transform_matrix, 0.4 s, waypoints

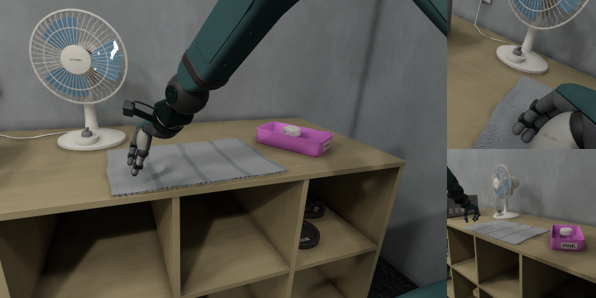R 633 309 736, 5 37 -93, 100 2 6, 32, tips 15 24 124, 21 70 125, 4 71 125. Camera 14 336 993, 88 -34 -34, -35 -94 4
matrix: -0.037 0.998 0.048 0.633 0.928 0.017 0.372 0.309 0.370 0.059 -0.927 0.736; gripper: 0.032; thumb: 0.015 0.024 0.124; index: 0.021 0.070 0.125; middle: 0.004 0.071 0.125

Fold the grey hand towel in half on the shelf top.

matrix: -0.043 0.997 0.061 0.633 0.924 0.017 0.382 0.311 0.379 0.073 -0.922 0.697; gripper: 0.033; thumb: 0.015 0.022 0.124; index: 0.021 0.071 0.125
